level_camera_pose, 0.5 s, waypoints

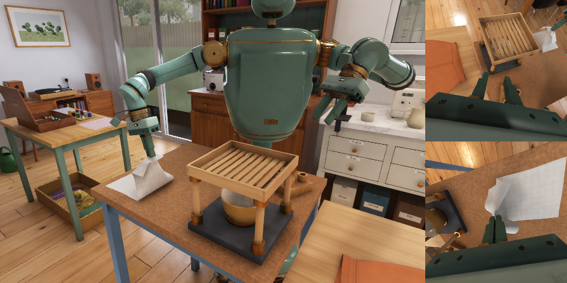R -212 343 777, 21 97 -15, -79 26 56, 2. L 298 189 660, -58 77 -26, -42 0 91, 34. Base. Camera 1334, 0 36 93, 100 1 0
R447586444521597485421526556002 L574547415442577474458500591034 B500500500

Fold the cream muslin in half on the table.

R442588448529593479424536554003 L574547415442577473458500591034
